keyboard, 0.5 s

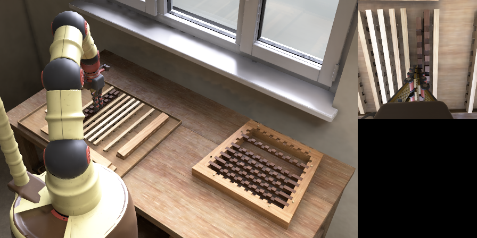R -365 1345 1530, 0 100 0, -80 0 60, 0. Base. Camera 1388, 0 68 73, 100 0 0

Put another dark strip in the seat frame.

> a4 w3
